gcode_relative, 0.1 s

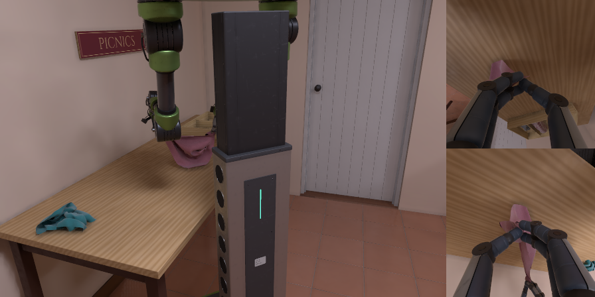R 567 -141 195, 9 24 -97, -96 27 -2, 0, tips 0 -6 143, 12 6 145, -12 6 145. L 639 133 202, 13 -21 -97, 96 26 8, 0, tips 0 6 144, 12 -4 147, -12 0 145. Base. Camera -1060 515 726, 86 -37 -34, -41 -91 -3

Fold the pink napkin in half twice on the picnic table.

T1 G91 G1 X10.4 Y-3.0 Z-8.8 A0.2 B0.1 C-0.4 S0.0
T2 G91 G1 X8.9 Y-1.9 Z-7.2
